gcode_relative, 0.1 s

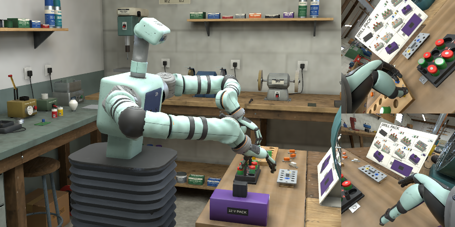R 559 -234 98, -9 50 -86, 99 17 0, 81, tips 13 -10 103, 18 89 104, 3 90 105. L 490 84 93, 1 3 -100, -100 0 -1, 26, tips 12 -20 105, 18 -59 105, 4 -59 105. Base. Camera 728 -1658 542, -31 93 -18, 95 31 0

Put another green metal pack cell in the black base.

T2 G91 G1 X0.7 Y19.2 Z-1.0 A0.0 B0.0 C0.0 S29.4
T2 M100 (index) 0.0 -1.9 0.0
T2 M100 (middle) 0.0 -1.9 0.0
